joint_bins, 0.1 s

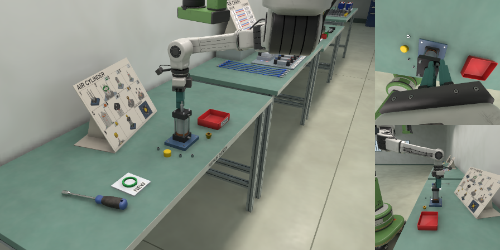R joints 55 76 -98 72 -101 78 -20, 861 -144 159, 0 0 -100, 63 -78 0, 14. Torso joints 571. Base. Camera -52 676 684, 65 -61 -45, -68 -73 1

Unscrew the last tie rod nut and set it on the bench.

128 127 130 127 127 129 169 38 128 128 128 128
